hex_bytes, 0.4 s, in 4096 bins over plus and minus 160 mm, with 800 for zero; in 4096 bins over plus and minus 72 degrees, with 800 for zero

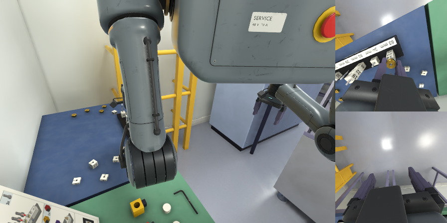R 492 403 675, 0 100 0, 56 0 -83, 94. L -120 436 584, 0 100 0, -11 0 -99, 27. Base. Camera 538, 2 50 87, 100 -3 0

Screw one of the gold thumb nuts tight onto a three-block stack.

800800800800800800000800800800800800800937800800800
